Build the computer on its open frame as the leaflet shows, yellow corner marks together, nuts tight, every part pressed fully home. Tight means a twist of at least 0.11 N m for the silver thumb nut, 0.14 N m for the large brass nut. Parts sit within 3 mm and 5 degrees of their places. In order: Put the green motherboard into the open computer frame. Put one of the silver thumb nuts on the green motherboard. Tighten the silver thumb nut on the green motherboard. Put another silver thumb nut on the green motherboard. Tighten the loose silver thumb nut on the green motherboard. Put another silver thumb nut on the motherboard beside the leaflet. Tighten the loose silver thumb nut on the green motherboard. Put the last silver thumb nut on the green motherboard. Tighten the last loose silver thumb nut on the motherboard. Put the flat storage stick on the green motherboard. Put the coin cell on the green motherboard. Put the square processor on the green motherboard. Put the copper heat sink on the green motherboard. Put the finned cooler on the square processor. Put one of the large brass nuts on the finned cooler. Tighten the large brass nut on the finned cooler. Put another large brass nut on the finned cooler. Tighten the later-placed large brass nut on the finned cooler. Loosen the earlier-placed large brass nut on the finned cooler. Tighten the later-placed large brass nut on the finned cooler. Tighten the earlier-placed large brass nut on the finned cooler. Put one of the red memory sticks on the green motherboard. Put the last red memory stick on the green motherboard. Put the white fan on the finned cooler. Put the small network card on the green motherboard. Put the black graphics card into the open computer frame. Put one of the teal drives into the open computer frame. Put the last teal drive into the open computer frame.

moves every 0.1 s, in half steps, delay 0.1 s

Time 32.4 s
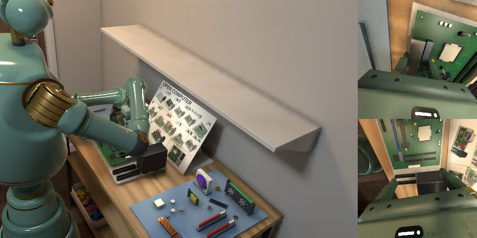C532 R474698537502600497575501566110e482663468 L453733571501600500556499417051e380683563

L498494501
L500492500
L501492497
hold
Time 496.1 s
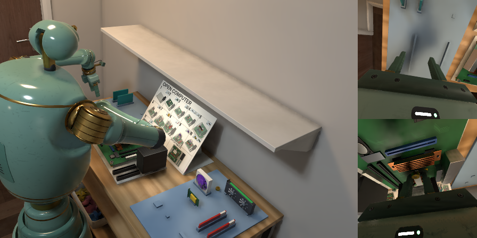C532 R459727559543586527444502583025e497680503 L413707625517598512560500420059e331664605

R485498495
R484498493
R486498493
R493498492
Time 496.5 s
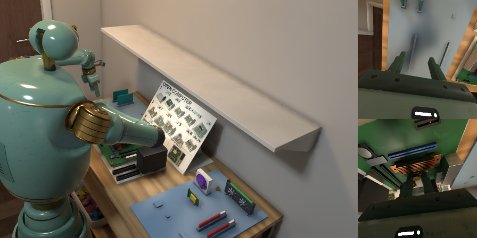C532 R457727558543586527444502583025e496680504 L413707625517598512560499420059e331664605

R498498490
R504500488
R507500491
R507500497
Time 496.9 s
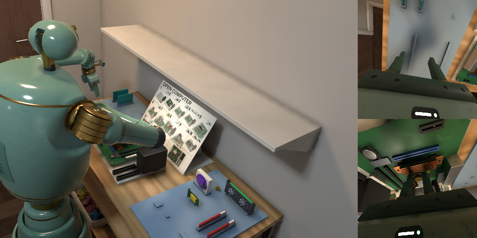C532 R457727556542586527443502582025e497680503 L412707625517598512560499420059e331664605

R511500500
R513500501e503506492
R517500504
R515500505
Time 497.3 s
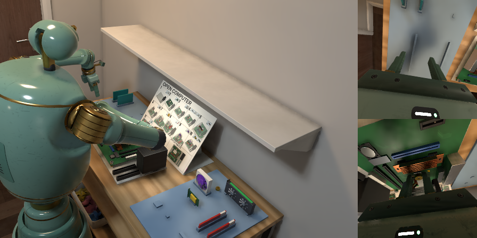C532 R458726557542587527443501582026e498681502 L412707625517598512560499420059e331664605

R513500506
R506500504
R501500504
R498500501
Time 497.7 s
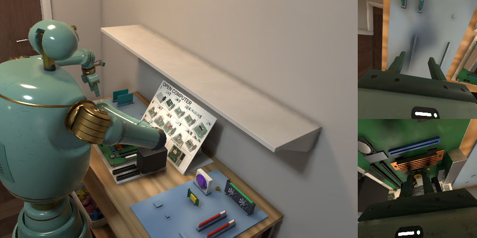C532 R459726558542587527443502582024e498681501 L412707625517598512560499420059e331664605

R495498498
R491498495
R491498495
R494500496
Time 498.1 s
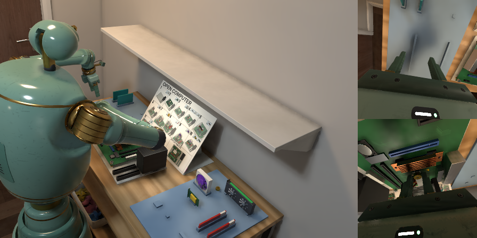C532 R458726557542587527443502582024e497681502 L412707625517598512560499420059e331664605

hold
hold
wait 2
R503498501
R506498504
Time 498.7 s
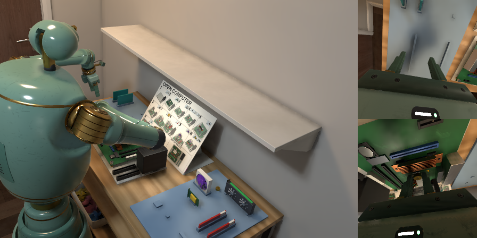C532 R458726557542587527443502582024e497681503 L412707625517598512560499420059e331664605

R509500505
R509500505
R501500508
R496498510
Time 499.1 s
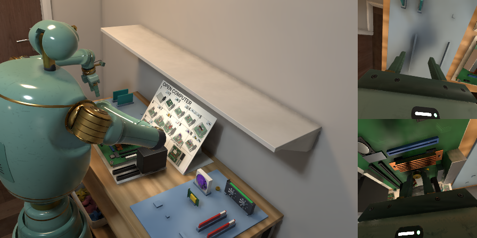C532 R459727559542587527444502583024e497680502 L412707625517598512560499420059e331664605

R491498504
R489498500
R486498497
R483498496
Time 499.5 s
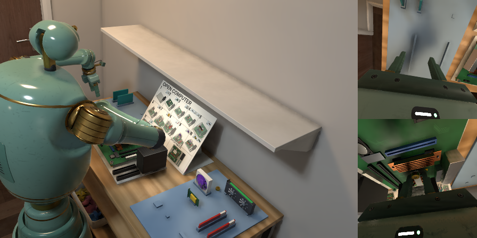C532 R459727559543586527444502583025e496680503 L413707625517598512560500420059e331664605

R483498494
R484498493
R490496491
R496496489
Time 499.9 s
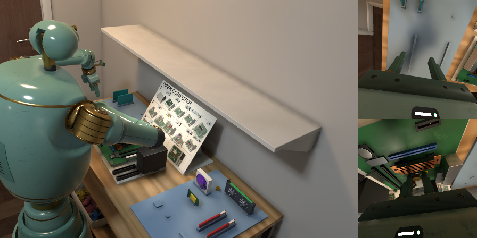C532 R457727557543586527444502583025e496680504 L413707625517598512560499420059e331664605

R503498490
R507498491
R507498497
R509500501
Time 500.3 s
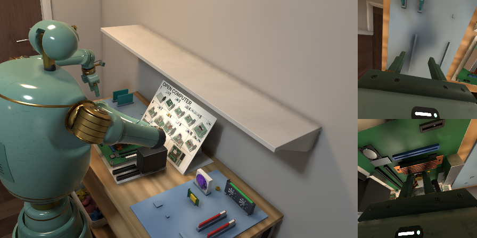C532 R457726556542587527443502582025e497680503 L412707625517598512560499420059e331664605

R513500501
R515500505
R515502505
R513500506
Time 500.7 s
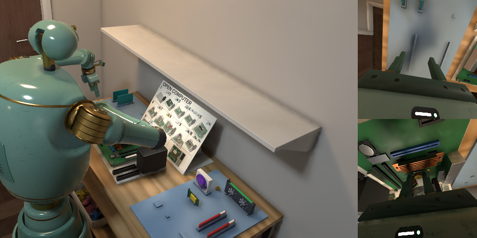C532 R458726557542587527443501582025e498680502 L412707625517598512560499420059e331664605

R507500506
R499500509
R496500510
R493498509
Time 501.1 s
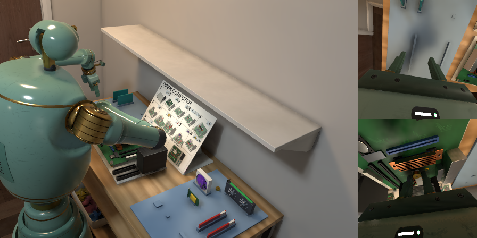C532 R459726559542587527443502582024e498680502 L413707625517598512560499420059e331664605

R493498503
R489498500
R484498498e492508501
R481498495
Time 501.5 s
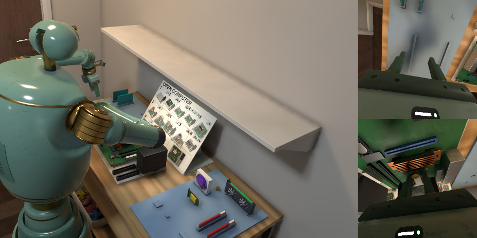C532 R459727559543586527444503583026e497680503 L413707625517598512560500420059e332664605

R481498495
R484498493
R491498493
R498498490
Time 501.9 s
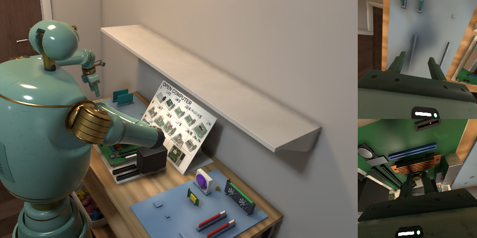C532 R457727558543586527444503583025e496681504 L413707625517598512560499420059e331664605

R502498488
R505498491
R507500497
R509500501
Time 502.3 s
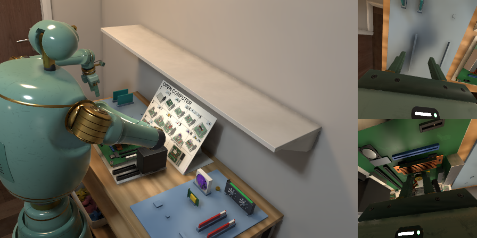C532 R457726556542587527443502582025e497681502 L412707625517598512560499420059e331664605

R512500502
R514500503
R512500504
R510500504
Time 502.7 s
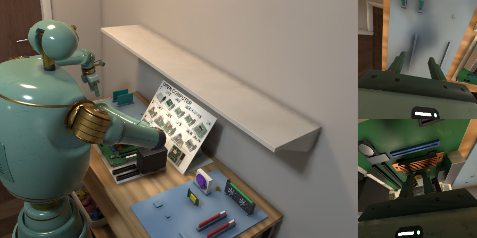C532 R458726557541587527443501582025e498681502 L412707625517598512560499420059e331664605

R507500506
R499500509
R496500510
R492498507
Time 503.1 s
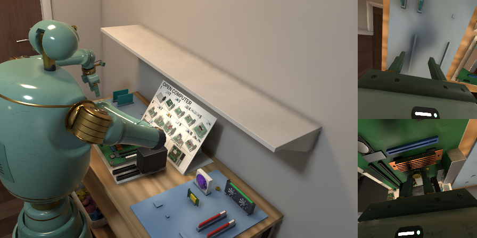C532 R459726559542587527443502582024e497681502 L413707625517598512560499420059e331664605

R493498503
R489500500
R484500498
R481500495
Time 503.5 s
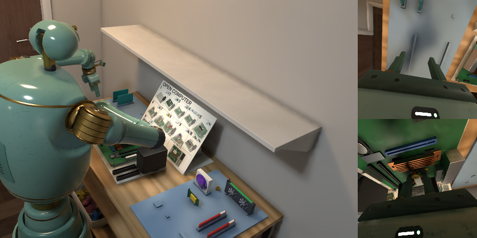C532 R459727559543586527444503583026e496680503 L413707625517598512560500420059e331664605

R481498495
R484496493
R491496493
R499496492
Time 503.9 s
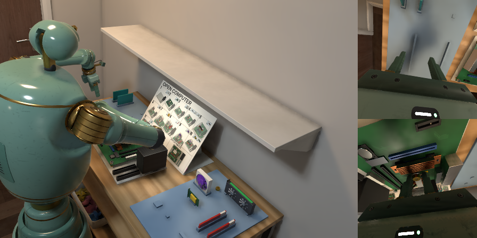C532 R457727558543586527444503583025e496680504 L413707625517598512560499420059e331664605

R503498490
R504500490
R507500495
R509500501
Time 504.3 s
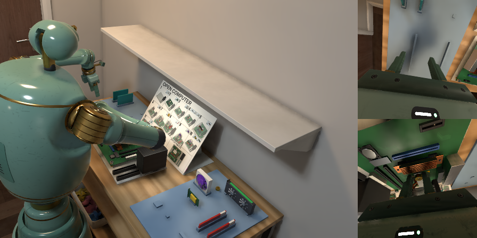C532 R457726556542587527443502582025e497680503 L412707625517598512560499420059e331664605

R513500501
R516500502
R515502505
R510500504
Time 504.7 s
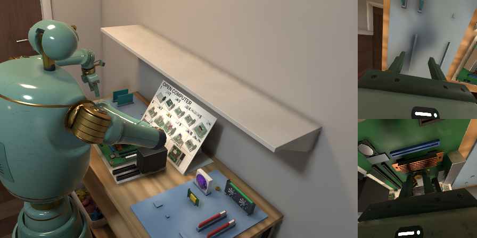C532 R459726557541587527443501582025e498680502 L412707625517598512560499420059e331664605

R507500506
R499500509
R495500509
R492500507
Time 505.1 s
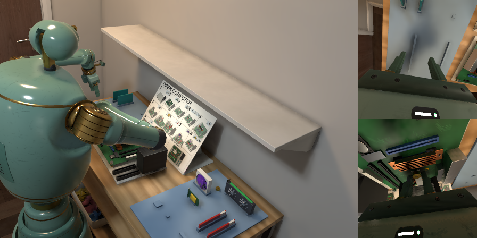C532 R459727559542587527443502582024e498680502 L413707625517598512560499420059e331664605

R493498503
R491498499
R486498497
R483498494
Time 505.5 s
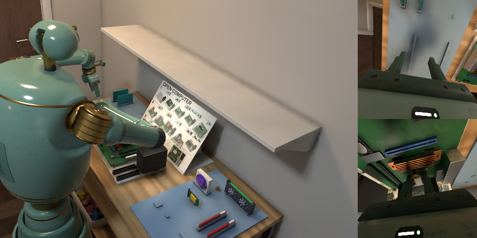C532 R459727559543586527444502583025e497680503 L413707625517598512560500420059e331664605

R483498494
R485500495
R493498492e500508494
R498498490
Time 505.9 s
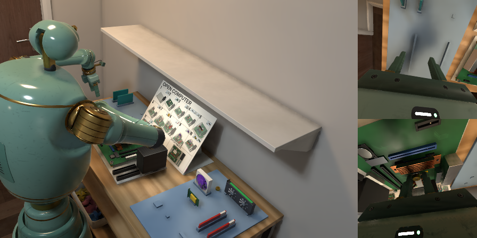C532 R457727558543586527444502583025e496680504 L413707625517598512560499420059e331664605

R503498490
R505500491
R507500495
R511502500
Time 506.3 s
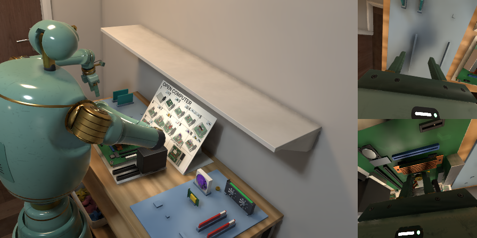C532 R457726556542587527443502582025e497681502 L412707625517598512560499420059e331664605

R513502501
R516500502
hold
hold
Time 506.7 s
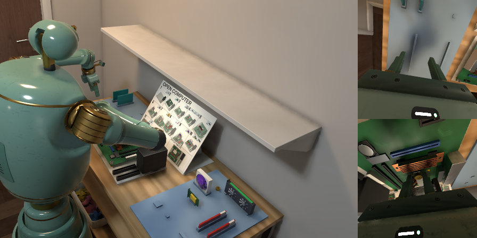C532 R459726557542587527443501582026e498681501 L412707625517598512560499420059e331664605

hold
R508500499
R510500503
R507500506
R501500508
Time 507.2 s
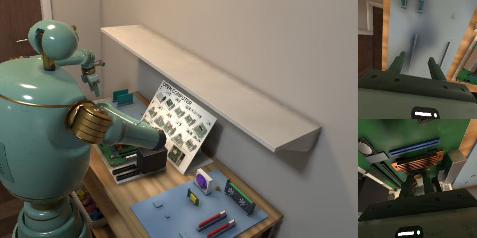C532 R459726558542587527443501582025e498681501 L412707625517598512560499420059e331664605

R497500510
R495498509
R493498503
R489498500
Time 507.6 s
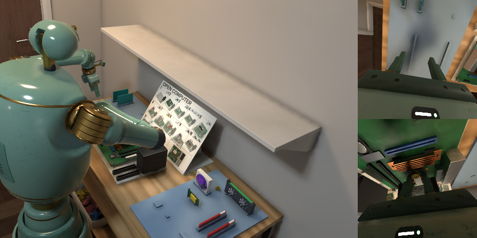C532 R459727559542587527444502583025e497681502 L413707625517598512560499420059e331664605

R485498495
R483498494
R484498493
R486498493
